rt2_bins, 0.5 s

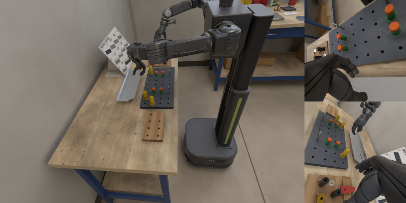R 421 -346 1035, 0 0 -100, 58 82 0, 81, tips 13 -10 103, 18 89 104, 3 90 105, -11 90 102, -24 88 86. L 563 18 972, 51 4 -86, 67 60 43, 41, tips 12 -13 105, 20 -66 105, 6 -66 105, -8 -34 56, -18 -32 50. Base. Camera 273 950 1593, 17 -72 -68, -99 -13 -11

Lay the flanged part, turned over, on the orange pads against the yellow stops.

0 128 128 128 128 128 128 0 128 128 128 128 128 128 128 128 128 128 128 128 128 128 128 136 121 103 179 131 41 125 128 128 128 128 128 128 128 128 128 128 128 128 128 128 128 128 128 128
